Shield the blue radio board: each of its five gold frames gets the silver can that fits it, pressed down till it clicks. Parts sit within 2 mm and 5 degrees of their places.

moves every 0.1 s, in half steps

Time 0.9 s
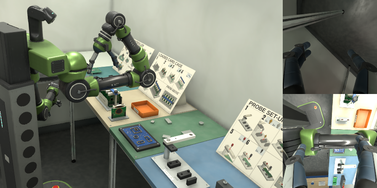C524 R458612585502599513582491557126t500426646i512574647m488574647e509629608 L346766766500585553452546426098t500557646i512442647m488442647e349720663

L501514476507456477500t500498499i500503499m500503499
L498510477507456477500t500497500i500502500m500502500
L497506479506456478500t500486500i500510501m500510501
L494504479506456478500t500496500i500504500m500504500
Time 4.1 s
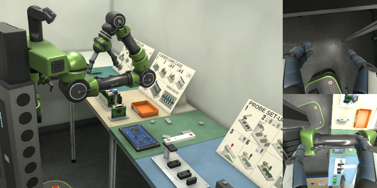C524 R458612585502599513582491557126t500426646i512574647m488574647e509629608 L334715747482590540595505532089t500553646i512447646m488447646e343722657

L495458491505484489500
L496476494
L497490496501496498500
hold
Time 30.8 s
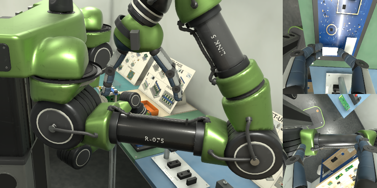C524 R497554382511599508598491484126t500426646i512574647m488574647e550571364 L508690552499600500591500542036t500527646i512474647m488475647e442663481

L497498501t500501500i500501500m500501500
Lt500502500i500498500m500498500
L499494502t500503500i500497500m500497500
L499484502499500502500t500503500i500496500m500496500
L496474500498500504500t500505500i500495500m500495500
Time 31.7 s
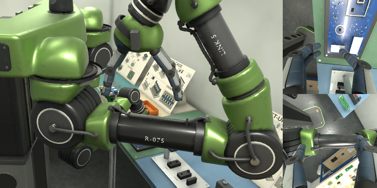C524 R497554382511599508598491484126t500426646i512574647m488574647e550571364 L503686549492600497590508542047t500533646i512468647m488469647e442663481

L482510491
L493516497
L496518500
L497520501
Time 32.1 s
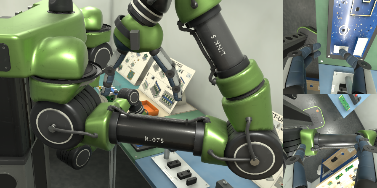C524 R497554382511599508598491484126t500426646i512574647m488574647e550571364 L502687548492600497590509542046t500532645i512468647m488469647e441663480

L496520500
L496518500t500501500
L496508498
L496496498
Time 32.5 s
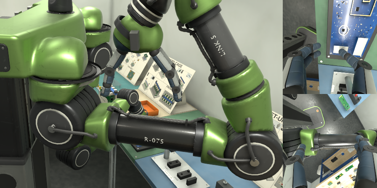C524 R497554382511599508598491484126t500426646i512574647m488574647e550571364 L502687548492600497590508542046t500532645i512468647m488469647e441663480

L496486498
L498480499t500501501
L497482501
hold
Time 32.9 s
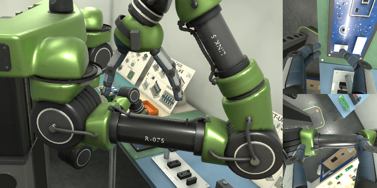C524 R497554382511599508598491484126t500426646i512574647m488574647e550571364 L502685548491599496590510542047t500533646i512468647m488469647e442663481

Lt500499500
hold
hold
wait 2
L500482504504502497500i500501500
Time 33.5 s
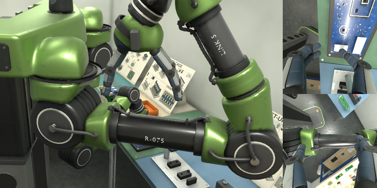C524 R497554382511599508598491484126t500426646i512574647m488574647e550571364 L502685548490599496590510542047t500533646i512468647m488469647e442663481

L504468511510504494500
L509460527520512492500
L516464541528518489500
L522472560532526489500
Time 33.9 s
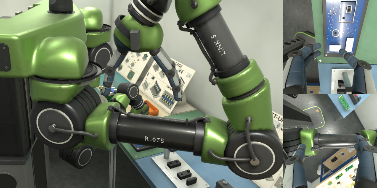C524 R497554382511599508598491484126t500426646i512574647m488574647e550571364 L504679553495600508593501536046t500533646i512469647m488469647e443664482

L526480570533530492500
L531486584531534495500
L535490593530538499500
L541494604525540503500
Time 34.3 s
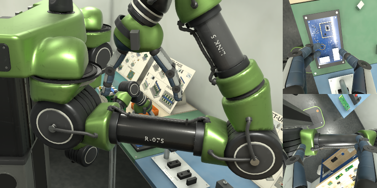C524 R497554382511599508598491484126t500426646i512574647m488574647e550571364 L510677567501597526599494516046t500533646i512469647m488469647e448665487

L544496610518542509500
L546500616508544511500
L544504619497546510500
L543508617488544507500
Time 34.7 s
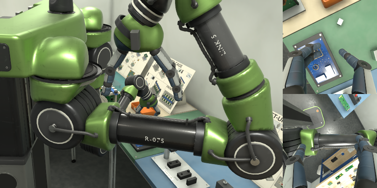C524 R497554382511599508598491484126t500426646i512574647m488574647e550571364 L518677587503596529600500490046t500533646i512469647m488469647e459665504

L541510613479542506500
L539514603472538507500
L535520593470534508500
L529532574470528508500
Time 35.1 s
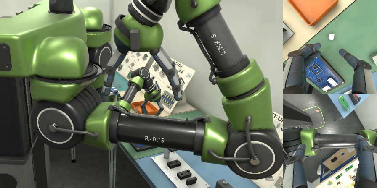C524 R497553382511599508598491484126t500426646i512574647m488574647e550571364 L524681604503599513595501469046t500533646i512469647m488469647e470660528

L519542556472522507500
L512546535479514506500
L505544518487506505500
L501532507
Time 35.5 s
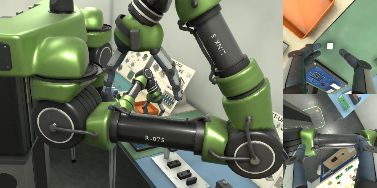C524 R497553383511599508598491484126t500426646i512574647m488574647e550571364 L526688609500600500592500462046t500533646i512469647m488469647e475654540

L499522502
hold
hold
hold
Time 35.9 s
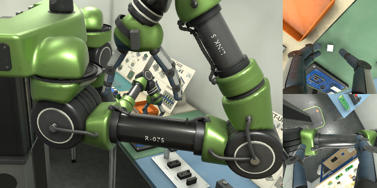C524 R497553382511599508598491484126t500426646i512574647m488574647e550571364 L527691610500600500592500462046t500533646i512469647m488469647e475653540

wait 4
L497498496
hold
hold
hold
L499508497500502500500t500495500i500505500m500505500
L500516496
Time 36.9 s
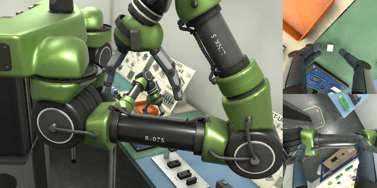C524 R497553382511599508598491484126t500426646i512574647m488574647e550571364 L527691609500600500592500461042t500531646i512471647m488471647e475654540

L498524495t500495500i500505500m500505500
L498522495t500495500i500505500m500505500
L497518496t500495500i500505500m500505500
L499512497t500495500i500505500m500505500
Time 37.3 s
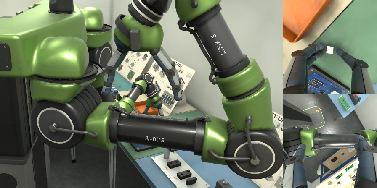C524 R497553382511599508598491484126t500426646i512574647m488574647e550571364 L527695609500600500592500461032t500525646i512476647m488476647e474654539

Lt500495500i500505500m500505500
Lt500495500i500505500m500505500
Lt500495500i500505500m500505500
Lt500494500i500505500m500505500
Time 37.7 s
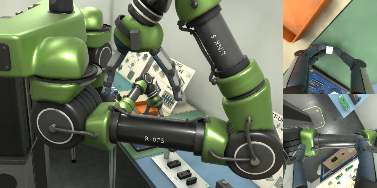C524 R497554382511599508598491484126t500426646i512574647m488574647e550571364 L527695609500600500592500461021t500521646i512483647m488482647e474654539

L496504500500500500500i500505500m500505500
L496504500t500494500i500505500m500505500
Lt500494500i500505500m500506500
Lt500499500i500506500m500506500
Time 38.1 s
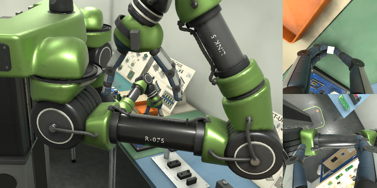C524 R497554382511599508598491484126t500426646i512574647m488574647e550571364 L527695609501600500592499461015t500518647i512487647m488486647e474654539

Lt500496498i500502499m500502499
Lt500493497i500504498m500504498
Li500502498m500502498
Lt500492498i500504499m500504499
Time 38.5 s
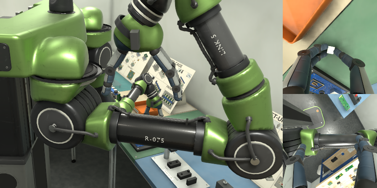C524 R497554382511599508598491484126t500426646i512574647m488574647e550571364 L527695609501600500592499461013t500518645i512488647m488487647e474654539

Li500504499m500504499
hold
L496492498
L495472497503498499500
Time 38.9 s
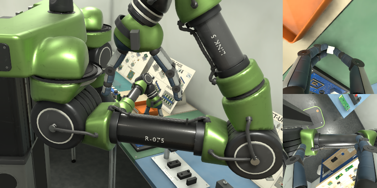C524 R497554382511599508598491484126t500426646i512574647m488574647e550571364 L527695609500600500592500461013t500517646i512487647m488487647e474654539

L491450491508494497500
L483434481517484493500t500495498i500504498m500504498
L475436468524474492500
L467448457526466493500
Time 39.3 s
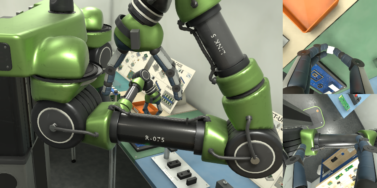C524 R497553383511599508598491484126t500426646i512574647m488574647e550571364 L525686607503600508595500468013t500517646i512487647m488486647e471657533

L465464454525462494500i500505498
L463476453521458497500t500494498m500505498
L463484453517456497500t500495499m500505499
L461488452511454496500i500504499m500504499
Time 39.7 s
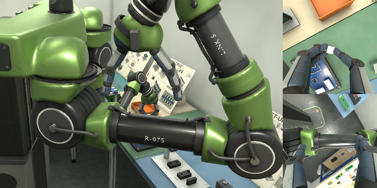C524 R497553382511599508598491484126t500426646i512574647m488574647e550571364 L518681599501597523600500494013t500517646i512487647m488486647e465663519

L460492449505452494500
L458496449500452491500
L457498450494454490500
L458500453486454491500
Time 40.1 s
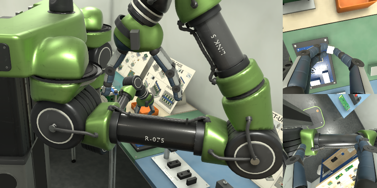C524 R497554382511599508598491484126t500426646i512574647m488574647e550571364 L511681590500598522598495521013t500517646i512487647m488486647e460665507

L459504456482456491500
L462510459478458494500
L465514463478462496500
L471518468477468498500
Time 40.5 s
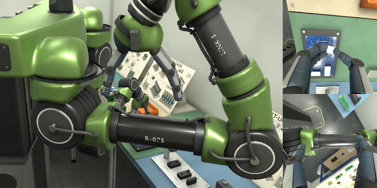C524 R497554382511599508598491484126t500426646i512574647m488574647e550571364 L505682583500599510590496544013t500517646i512487647m488486647e457666501

L476524475479474498500
L484530483483484498500
L488532492489490499500
L493524497
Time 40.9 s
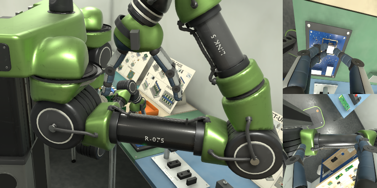C524 R497554382511599508598491484126t500426646i512574647m488574647e550571364 L503686581500600501585499553013t500517646i512487647m488486647e456666499

L496516498497498501500
hold
L498502499
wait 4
L497500501
hold
hold
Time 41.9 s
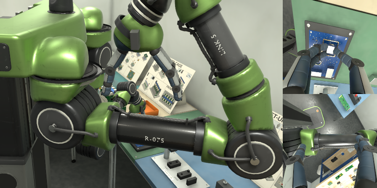C524 R497554382511599508598491484126t500426646i512574647m488574647e550571364 L503689580500600500585500553013t500517646i512487647m488486647e455666498

L501504503
L503508504
L501510503
L499510502
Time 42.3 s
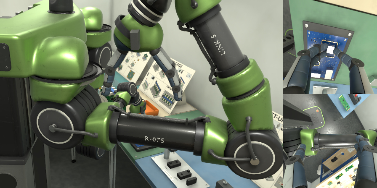C524 R497554382511599508598491484126t500426646i512574647m488574647e550571364 L503690581500600500585500553013t500517646i512487647m488486647e455666498

hold
hold
Li500505498
Lt500494498i500506498m500505498
hold
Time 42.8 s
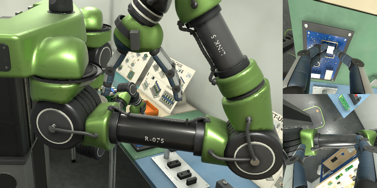C524 R497554382511599508598491484126t500426646i512574647m488574647e550571364 L503690581500600501585500553013t500517646i512487647m488487647e455666498

hold
Lt500497499i500503499m500502499
Lt500500501i500500501m500500501
Lt500502500i500498500m500498500
L498500499t500503500i500497500m500497500
L498488499t500504500i500496500m500496500
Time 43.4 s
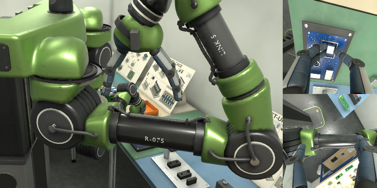C524 R497554382511599508598491484126t500426646i512574647m488574647e550571364 L503690581500600500584500553017t500519646i512485647m488484647e455666498

L496476498499500502500t500505500i500494500m500494500
L484476492497500505500t500503500
L471484486495500506500t500501500
L469498485495500506500m500499500
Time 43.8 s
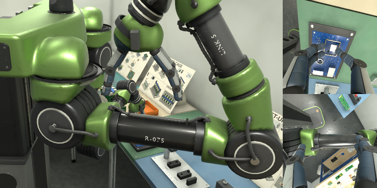C524 R497554382511599508598491484126t500426646i512574647m488574647e550571364 L501687580497600499584503553026t500523646i512480647m488479647e456666499

L477508489t500499500
L487516494
L495518497499500502500
L496520498
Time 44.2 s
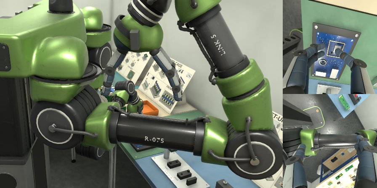C524 R497554382511599508598491484126t500426646i512574647m488574647e550571364 L499688579496600498584504553025t500522646i512479647m488479647e455666498

L496524498t500499500
hold
L495522497
L495512497t500501501
L493502497
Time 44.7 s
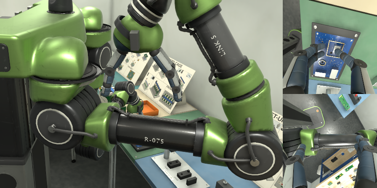C524 R497554382511599508598491484126t500426646i512574647m488574647e550571364 L499688579497600499584503553024t500521645i512479647m488479647e455666497

L495492497
L496488498
L496488498
hold
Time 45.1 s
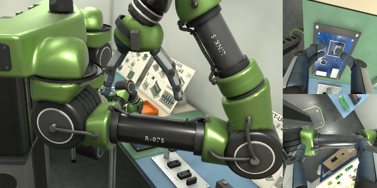C524 R497554382511599508598491484126t500426646i512574647m488574647e550571364 L499687578496600498584505553025t500522646i512479647m488479647e455666498

L498494499
hold
hold
hold
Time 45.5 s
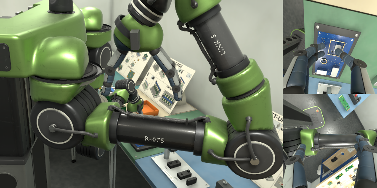C524 R497553382511599508598491484126t500426646i512574647m488574647e550571364 L499687578495600497584505553025t500522646i512479647m488479647e455666498

L507482503505500498500t500508500i500492500m500492500
L522466506512500497500t500515500i500485500m500485500
L552458516524502496500
L583462525532504493500
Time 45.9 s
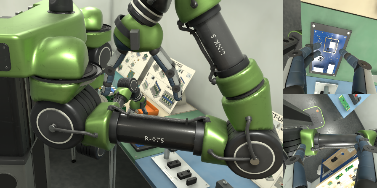C524 R497553382511599508598491484126t500426646i512574647m488574647e550571364 L504682580497600506585500553051t500535646i512467647m488467647e456666499

L610470534537504491500i500496499
L626480539536506491500
L632490540532506489500
L635496539528506489500
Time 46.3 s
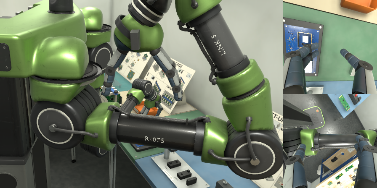C524 R497554382511599508598491484126t500426646i512574647m488574647e550571364 L525679587502597525586486549055t500537646i512464646m488464647e459666503

L635498539520506490500
L634498540515504492500
L635498543508504493500
L636498544503506493500
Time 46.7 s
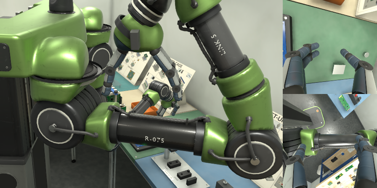C524 R497553382511599508598491484126t500426646i512574647m488574647e550571364 L548679594506594533586479546055t500537646i512464646m488464647e469664512

L637500547497506496500
L637502548490506497500
L637502548484504501500
L635504548476504504500
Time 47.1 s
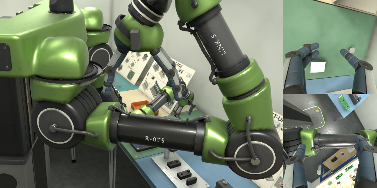C524 R497553382511599508598491484126t500426646i512574647m488574647e550571364 L571679602507596527588481544055t500537646i512464646m488464647e486657524

L632510544471504506500
L623516540467504508500
L601528534467504508500
L576536526471502508500
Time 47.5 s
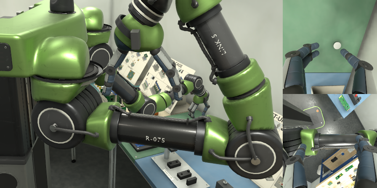C524 R497553382511599508598491484126t500427646i512574647m488574647e550570364 L591683608502600509589495545055t500537646i512464646m488464647e505640539

L545542517478502505500
L523540511486500502500
L506528505
hold
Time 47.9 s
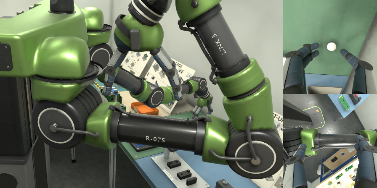C524 R497553382511599508598491484126t500427647i512574647m488574647e550570364 L596690610500600500590500545055t500537646i512464646m488464647e513628547

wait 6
L497496496
hold
hold
hold
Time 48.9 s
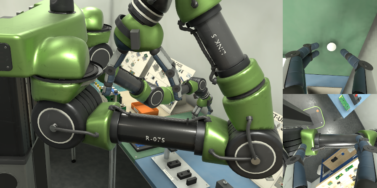C524 R497553382511599508598491484126t500427647i512574647m488574647e550570364 L596690610500600500589500545055t500537646i512464646m488464647e513628547

L502508501t500496500i500504500m500505500
L505520504500502500500t500495500i500505500
L505526504t500495500m500505500
L501524503t500495500i500505500m500506500
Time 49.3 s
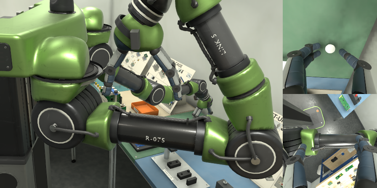C524 R497553382511599508598491484126t500427646i512574647m488574647e550570364 L597693611500600500590500544046t500532646i512468646m488469647e514625548

L499518502500500500500t500495500i500505500m500506500
L497512501t500495500i500505500m500506500
Lt500495500i500505500m500506500
Lt500494500i500505500m500506500
